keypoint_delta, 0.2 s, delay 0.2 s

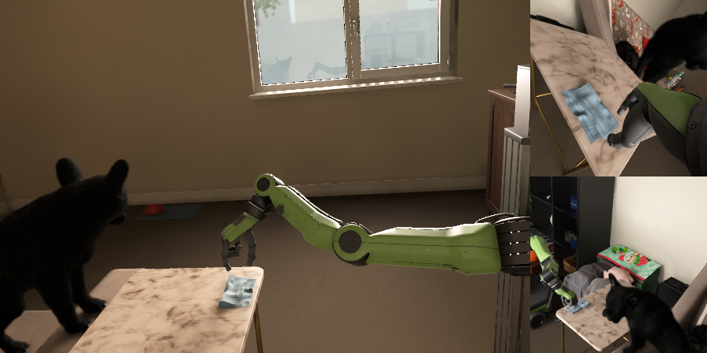R -128 573 1095, -5 100 -5, -94 -6 -35, 26, tips 15 19 124, 15 77 125, 6 44 75, -10 40 66. Camera 1221, -3 29 96, 99 10 0

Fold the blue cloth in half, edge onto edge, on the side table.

R501503501485499494514501504t500509499i501487499m500500499r500500500
